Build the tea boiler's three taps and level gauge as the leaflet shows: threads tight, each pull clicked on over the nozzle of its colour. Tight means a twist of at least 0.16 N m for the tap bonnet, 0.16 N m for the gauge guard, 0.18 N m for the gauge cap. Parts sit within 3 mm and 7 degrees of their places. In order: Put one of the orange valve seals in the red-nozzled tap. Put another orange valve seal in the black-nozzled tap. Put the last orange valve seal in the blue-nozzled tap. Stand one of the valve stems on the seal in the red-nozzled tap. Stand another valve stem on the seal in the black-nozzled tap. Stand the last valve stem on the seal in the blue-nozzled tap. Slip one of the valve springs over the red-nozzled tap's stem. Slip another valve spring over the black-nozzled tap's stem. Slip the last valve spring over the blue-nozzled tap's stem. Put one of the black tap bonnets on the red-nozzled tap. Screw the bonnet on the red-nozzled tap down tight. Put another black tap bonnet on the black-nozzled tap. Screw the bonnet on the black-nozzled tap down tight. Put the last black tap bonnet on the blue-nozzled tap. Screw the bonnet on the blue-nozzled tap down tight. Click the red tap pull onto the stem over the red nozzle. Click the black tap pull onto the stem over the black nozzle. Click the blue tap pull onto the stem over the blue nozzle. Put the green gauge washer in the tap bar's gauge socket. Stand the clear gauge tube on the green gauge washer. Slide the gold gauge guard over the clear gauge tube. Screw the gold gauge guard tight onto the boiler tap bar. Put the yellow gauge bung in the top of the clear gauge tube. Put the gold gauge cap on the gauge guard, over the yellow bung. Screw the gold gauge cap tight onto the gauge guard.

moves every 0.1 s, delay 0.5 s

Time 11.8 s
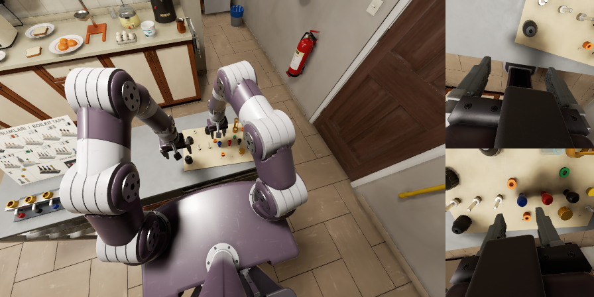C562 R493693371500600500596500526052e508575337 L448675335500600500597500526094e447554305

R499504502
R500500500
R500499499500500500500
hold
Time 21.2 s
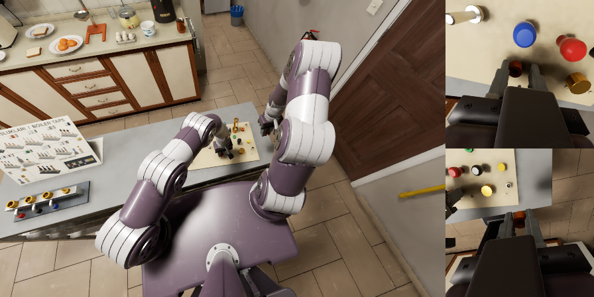C562 R552675363500600500596500526021e546557329 L499718355500600500597500526035e481603319

L499500499500500500497
hold
L499499498500500500497
hold
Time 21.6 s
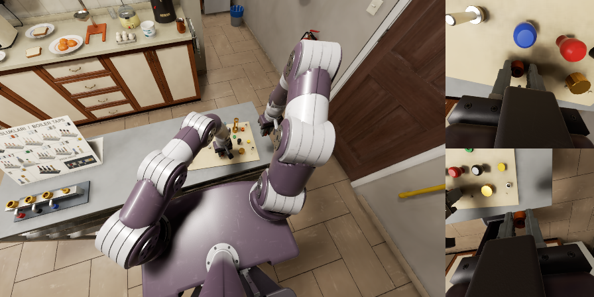C562 R552675363500600500596500526021e546557329 L499718355500600501597499526029e481603320

L500500499500500500497
hold
L500499499500500500497
hold
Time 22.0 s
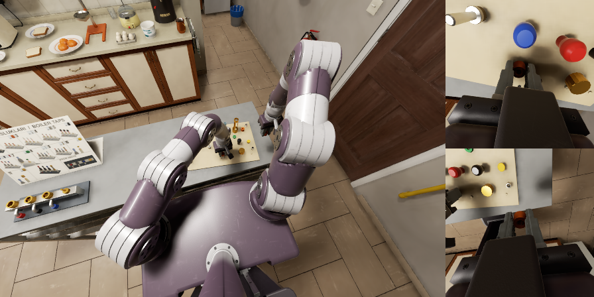C562 R552675363500600500596500526021e546557329 L499718355500600500597500526023e481603320

L500500499500500499497
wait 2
L499489499
L499478499501499500500
L498468499500499501500
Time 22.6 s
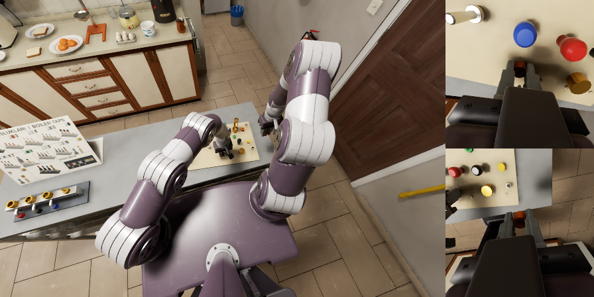C562 R552675363500600500596500526021e546557329 L499718355500600500597500526020e481603319

L495461497
L488461492
L481466486
L474470483
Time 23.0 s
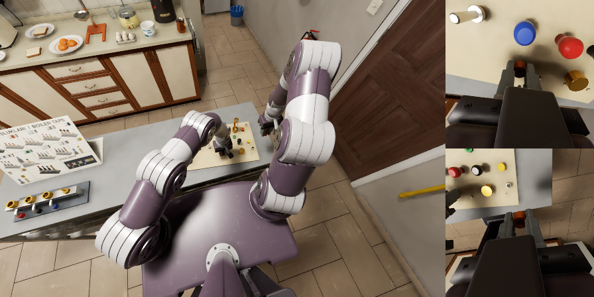C562 R552675363500600500596500526021e546557329 L499714355501600500597499526020e481601319

L470473481
L469473480
L468474480
L466478480
